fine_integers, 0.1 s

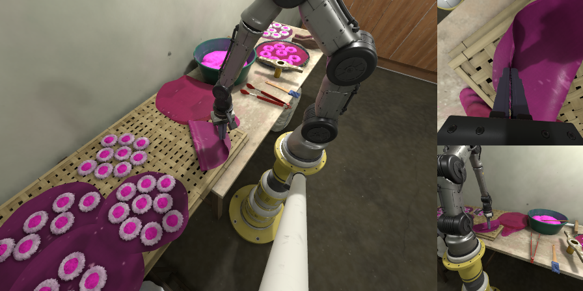R 288 66 53, 0 0 -100, 61 79 0, 2. Camera 41 441 635, 33 -46 -82, -82 -58 0
28823,6608,5285,-10195,-29704,-2,197

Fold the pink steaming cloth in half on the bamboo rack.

28821,6608,5085,-10211,-29715,-15,60
